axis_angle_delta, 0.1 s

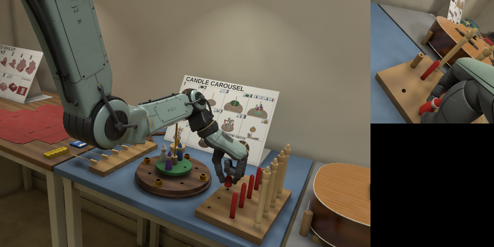R 594 -155 61, 2 -5 -100, 29 -96 5, 7, tips 20 36 148, 22 72 150, 8 53 82, -13 48 74. Base. Camera -221 -413 527, 84 43 -34, 48 -87 7

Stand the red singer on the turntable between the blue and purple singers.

position: -0.1 0.1 1.8; rotation: 0.00 0.00 1.00 4.0; gripper: 0.0; thumb: 0.1 1.0 -0.2; index: 0.1 -0.9 -0.2; middle: 0.0 0.0 -0.3; ring: 0.0 0.1 -0.3
